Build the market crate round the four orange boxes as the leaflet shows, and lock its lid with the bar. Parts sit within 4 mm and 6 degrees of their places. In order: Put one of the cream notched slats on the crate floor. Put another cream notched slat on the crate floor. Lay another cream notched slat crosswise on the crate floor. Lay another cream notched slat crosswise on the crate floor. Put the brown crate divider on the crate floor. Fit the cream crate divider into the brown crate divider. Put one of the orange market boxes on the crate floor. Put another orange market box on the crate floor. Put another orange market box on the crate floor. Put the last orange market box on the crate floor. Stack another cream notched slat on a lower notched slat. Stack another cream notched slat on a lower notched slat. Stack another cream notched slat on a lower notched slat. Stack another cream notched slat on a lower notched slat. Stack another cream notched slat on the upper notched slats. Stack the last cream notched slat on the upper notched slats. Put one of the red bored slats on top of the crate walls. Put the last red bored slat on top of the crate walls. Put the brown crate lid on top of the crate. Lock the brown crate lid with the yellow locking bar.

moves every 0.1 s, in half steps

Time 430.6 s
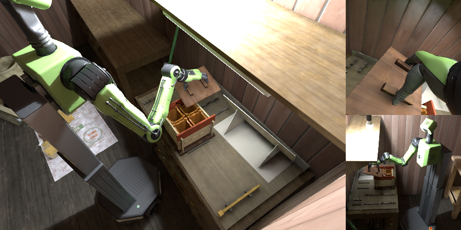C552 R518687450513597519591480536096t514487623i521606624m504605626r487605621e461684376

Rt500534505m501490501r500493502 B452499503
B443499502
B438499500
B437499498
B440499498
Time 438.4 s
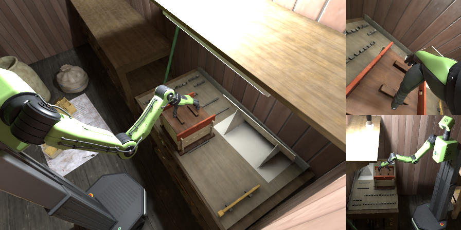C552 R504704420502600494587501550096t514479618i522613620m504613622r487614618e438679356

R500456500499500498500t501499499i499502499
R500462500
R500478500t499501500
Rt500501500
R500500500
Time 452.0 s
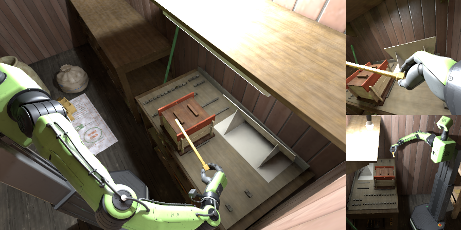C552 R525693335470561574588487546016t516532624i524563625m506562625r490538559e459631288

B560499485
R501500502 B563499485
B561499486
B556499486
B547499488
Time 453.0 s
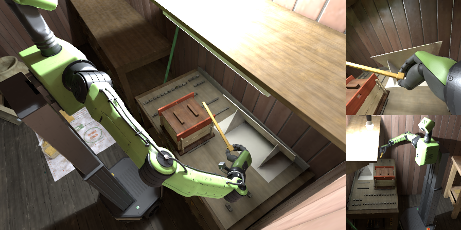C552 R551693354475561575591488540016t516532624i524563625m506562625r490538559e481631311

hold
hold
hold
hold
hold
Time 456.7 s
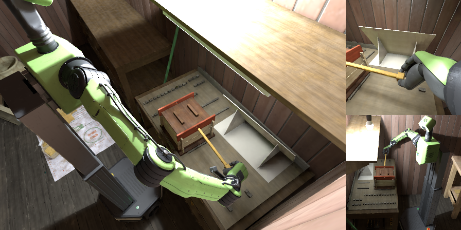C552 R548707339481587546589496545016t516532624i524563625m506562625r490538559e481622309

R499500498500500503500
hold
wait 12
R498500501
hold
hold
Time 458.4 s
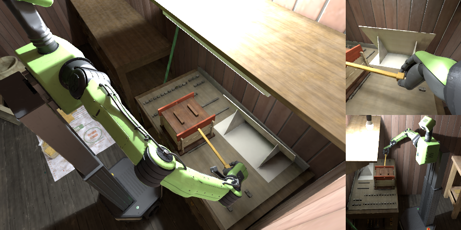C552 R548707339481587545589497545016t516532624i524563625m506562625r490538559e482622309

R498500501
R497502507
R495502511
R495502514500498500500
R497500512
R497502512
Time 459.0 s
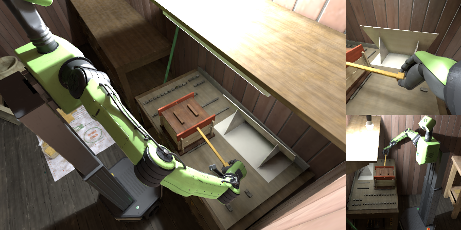C552 R547708342480587545589497545016t516532624i524563625m506562625r490538559e481621309

R497502510
R497502510501498502500
R495500511
R497500512
R497500510
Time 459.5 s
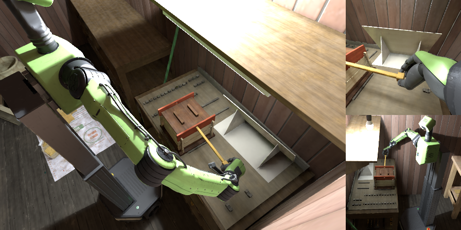C552 R547708344479587545589497546016t516532624i524563625m506562625r490538559e482621309

hold
hold
hold
R492502520501498502500
R485504541502496503500
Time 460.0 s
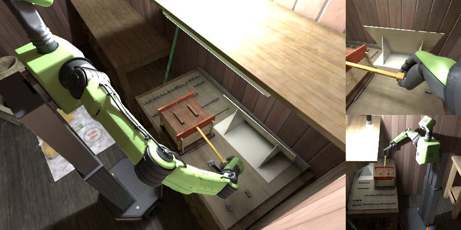C552 R545708347478586546588497547016t516532624i524563625m506562625r490538559e482621309

R480504551501496504500
R478504551501496504500
R478504551502496503500
R478504548
R478504548503498500500
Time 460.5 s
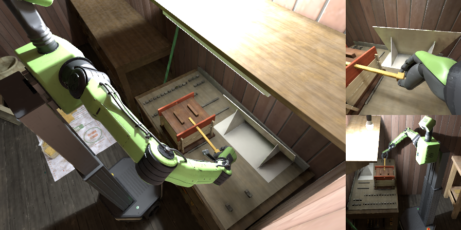C552 R540710360475585546587499550016t516532624i524563625m506562625r490538559e483620310

R476504549
R475502548501498502500
R475500548500498503500
R474500546
R474500546500500503500
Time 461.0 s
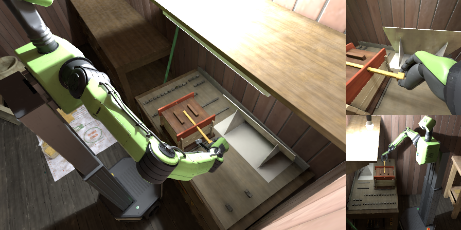C552 R533710372473585546586500551016t516532624i524563625m506562625r490538559e483619310

R471500546
R471498546500500500500
R471498546502500496500
R473498542503500493500
R482498526
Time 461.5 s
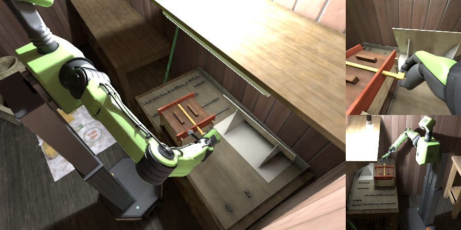C552 R526710383475585547586498550016t516532624i524563625m506562625r490538559e483620310

R493498510500500497500
R498500501502500499500
R500500500
hold
hold
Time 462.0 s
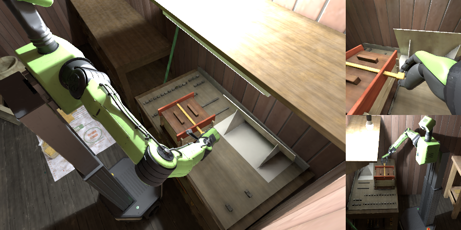C552 R526710384475585547586497550016t516532624i524563625m506562625r490538559e482621310

hold
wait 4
R498498501
R496498505497502500500
R493498507
R493500507497502500500
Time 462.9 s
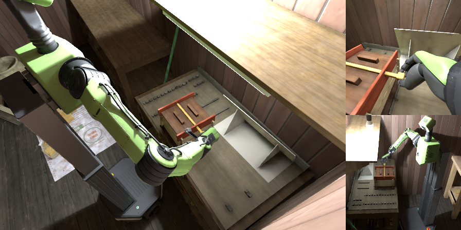C552 R525710385476585546587498550016t516532624i524563625m506562625r490538559e482620310

R493500507
R496498508
R496498508502500499500
R496500508
R494500509502500496500
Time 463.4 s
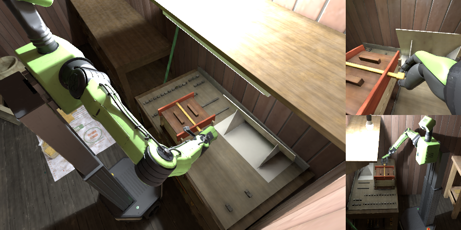C552 R524710387477585546587497549016t516532624i524563625m506562625r490538559e482621310

R494500509
R493500507502500496500
R493500507
R494500509500502497500
R494500509500502497500
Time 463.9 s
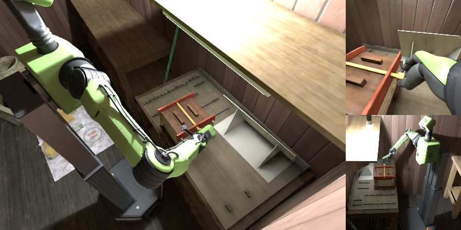C552 R523710389480586548587494548016t516532624i524563625m506562625r490538559e480623309

R493500510
R493500510500502497500
R493500510502502496500
R493500510
R493500510502502496500
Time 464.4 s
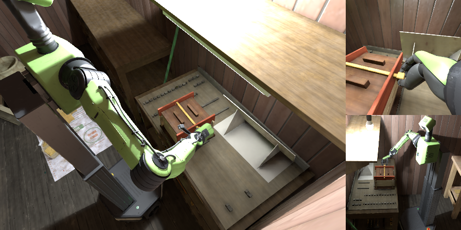C552 R521710391483586549588491547016t516532624i524563625m506562625r490538559e478626308

R494500509
R495500506
R496500505502500499500
hold
R500500500
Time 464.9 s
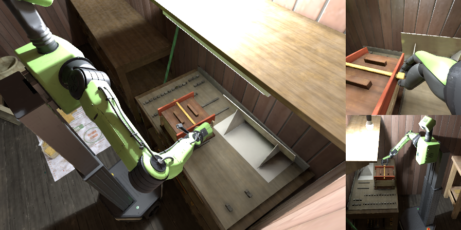C552 R520710393484585550588489547016t515532624i524563625m506562625r490538559e476628307

hold
R500500500
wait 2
R498500501
R497500502
hold
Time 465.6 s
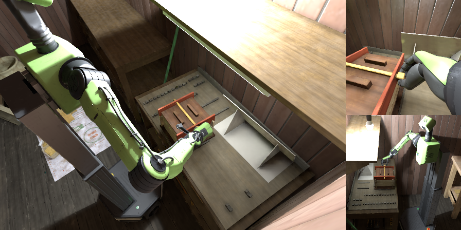C552 R520710393484585550588489547016t515532624i524563625m506562625r490538559e476628307

hold
hold
Rt501514496i499493498m500493498
R500500500t499500500i500499500m500499500
Rt500498500i500502500m500501500
R502498499498498501500t500498500i500503500m500503500
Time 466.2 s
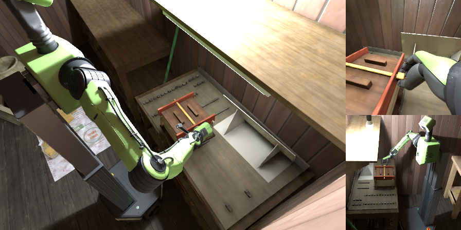C552 R520710393484585550588489547020t515529624i524564626m506563625r490538559e476628307

R502496496498496504500t500497500i500504500m500504500
R505492494497494510500t500495500i500505500m500506500r500501502
R509488491499492513500i500503500r500501504
R510486490501492514500r500501504
R511486487503492515500r500501504
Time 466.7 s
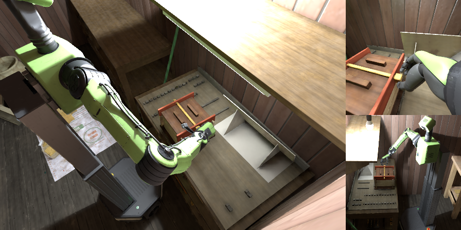C552 R522707391473584548585498552030t515524624i524569626m506569625r490539563e483620310

R511484485509490516500r500501503
R513480483511488515500r500501503
R517476483509488513500
R517474483508488511500
R517474483509488509500
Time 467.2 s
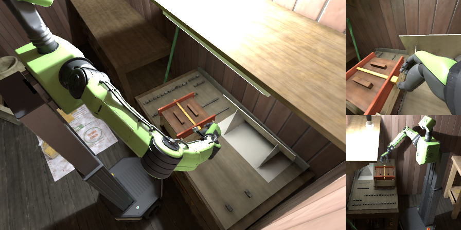C552 R525701386459576551580503561030t515524624i524569626m506570625r490540566e487615313

R516472481509488509500
R513470481507488510500
R512466479507488510500
R512466479507488510500
R510468480506490508500
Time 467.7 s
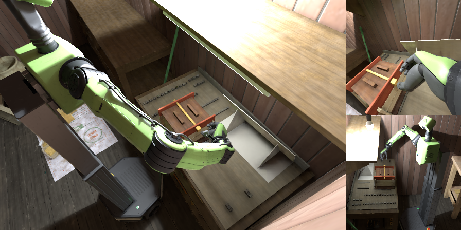C552 R528693381448569551573505569030t515524624i524569626m506570625r490540566e489612315

R507472483505492506500
R505482489504494505500
hold
hold
hold
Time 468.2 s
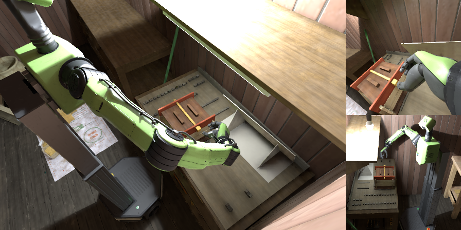C552 R529690379444566550570505571030t515524624i524569626m506570625r490540566e490611316

hold
hold
hold
hold
hold
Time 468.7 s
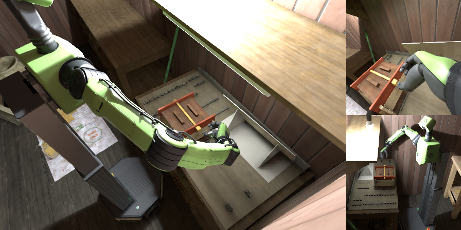C552 R529690379444566550570505571030t515524624i524569626m506570625r490540566e490611316

done
